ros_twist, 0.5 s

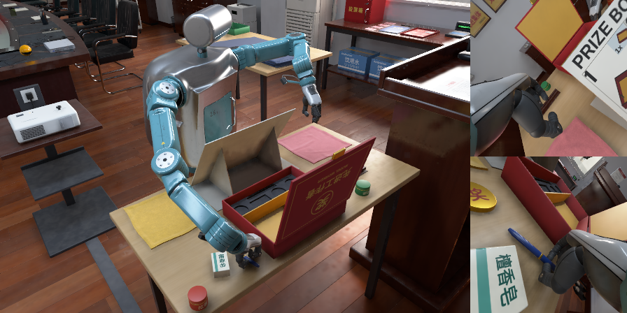R 543 -450 2, 7 -2 -100, 21 98 0, 1, tips 18 34 106, 19 56 108, 6 44 64. L 481 161 201, 0 0 -100, -82 57 0, 19, tips 17 -23 106, 17 -70 108, 6 -44 74. Base. Camera 927 -1086 854, -47 71 -53, 85 52 -5

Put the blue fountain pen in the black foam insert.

right_twist: {linear: {x: -0.010, y: 0.023, z: 0.129}, angular: {x: -0.15, y: -0.02, z: -0.44}}
right_gripper: {position: 0.000}
right_thumb: {thumb_x: 0.000, thumb_y: 0.000, thumb_z: 0.000}
right_index: {index_x: 0.000, index_y: 0.000, index_z: 0.000}
right_middle: {middle_x: 0.000, middle_y: 0.000, middle_z: 0.000}
left_twist: {linear: {x: 0.000, y: 0.000, z: 0.000}, angular: {x: 0.00, y: 0.00, z: 0.00}}
left_gripper: {position: 0.019}
left_thumb: {thumb_x: 0.000, thumb_y: 0.000, thumb_z: 0.000}
left_index: {index_x: 0.000, index_y: 0.000, index_z: 0.000}
left_middle: {middle_x: 0.000, middle_y: 0.000, middle_z: 0.000}
cmd_vel: {linear: {x: 0.000, y: 0.000}, angular: {z: 0.000}}
